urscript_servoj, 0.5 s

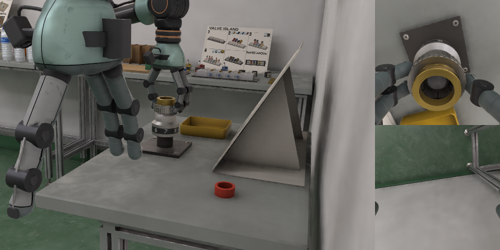R joints 27 0 87 0 -114 -90, 545 -237 1034, 0 0 -100, 0 100 0, 126, tips 0 -75 146, 12 74 147, -12 74 147. L joints -11 26 117 27 -103 0, 354 329 962, 0 0 -100, -98 21 0, 51, tips 0 34 145, 12 -34 147, -12 -33 147. Torso joints 891. Base. Camera 761 -515 1170, -37 89 -27, 92 39 4
servoj([0.4714, -0.0002, 1.5168, -0.0015, -1.9884, -1.5717]) # right
rq_move(0) # right
set_thumb([0.000, -0.075, 0.146]) # right
set_index([0.012, 0.074, 0.147]) # right
set_middle([-0.012, 0.074, 0.147]) # right
servoj([-0.1977, 0.4594, 2.0418, 0.4641, -1.7957, -0.0028]) # left
rq_move(152) # left
set_thumb([0.000, 0.034, 0.145]) # left
set_index([0.012, -0.034, 0.147]) # left
set_middle([-0.012, -0.033, 0.147]) # left
set_torso([0.891])
set_base([0.000, 0.000, 0.0000])

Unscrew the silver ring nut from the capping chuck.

servoj([0.4716, 0.0014, 1.5155, 0.0005, -1.9873, -1.5716]) # right
servoj([-0.1888, 0.4465, 2.0432, 0.4482, -1.8093, 0.0805]) # left
rq_move(183) # left
set_thumb([0.000, 0.005, 0.136]) # left
set_index([0.012, -0.011, 0.141]) # left
set_middle([-0.012, -0.011, 0.141]) # left
set_base([0.000, 0.000, -0.0002])
